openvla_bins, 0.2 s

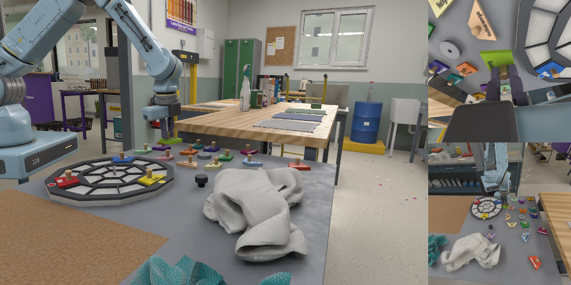R -135 -29 829, 3 95 30, -68 24 -69, 14. Base. Camera 268, 3 -97 -23

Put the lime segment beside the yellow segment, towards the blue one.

127 132 110 127 157 134 36 128 128 128
